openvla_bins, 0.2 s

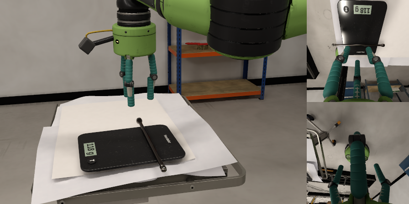R 336 -280 1229, 2 94 33, 58 -28 76, 102. L -36 -14 697, 1 92 39, -68 -28 68, 46. Camera 1150, -2 -94 -33

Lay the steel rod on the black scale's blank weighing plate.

128 128 128 128 128 128 255 128 128 128 128 128 128 116
